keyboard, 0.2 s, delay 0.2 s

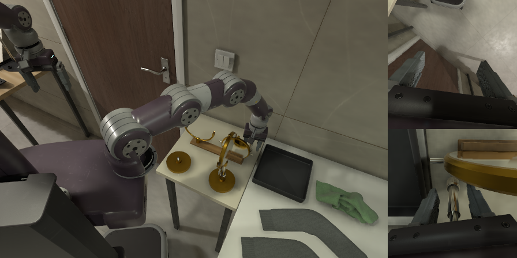R 266 834 657, -1 100 0, -96 -1 28, 50. L -477 472 626, 0 100 0, -100 0 -10, 94. Base. Camera 891, 0 74 68, 100 0 0

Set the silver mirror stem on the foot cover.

-
